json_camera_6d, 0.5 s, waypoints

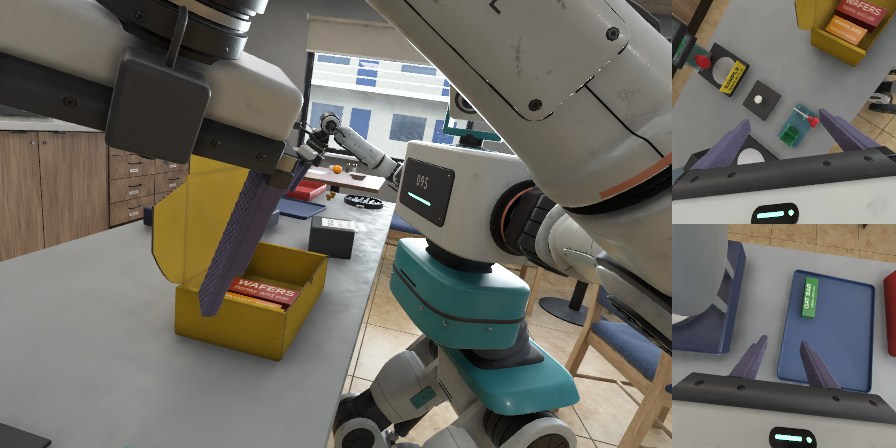R -161 -117 1231, -55 76 33, 26 -22 94, 61. L -150 41 235, -46 78 43, 81 16 57, 128. Base. Camera 319, 14 -96 -25
{"right": {"position": [-0.161, -0.117, 1.231], "rotation": [-0.792, -0.605, 0.079, 0.262, -0.221, 0.939], "gripper": 0.061}, "left": {"position": [-0.150, 0.041, 0.235], "rotation": [-0.373, -0.606, 0.703, 0.808, 0.160, 0.567], "gripper": 0.128}, "base": [0.000, 0.000, 0.000]}

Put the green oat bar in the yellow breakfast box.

{"right": {"position": [-0.246, -0.138, 1.302], "rotation": [-0.709, -0.705, 0.028, 0.299, -0.263, 0.917], "gripper": 0.061}, "left": {"position": [-0.150, 0.041, 0.235], "rotation": [-0.373, -0.606, 0.702, 0.808, 0.160, 0.567], "gripper": 0.128}, "base": [0.000, 0.000, 0.000]}
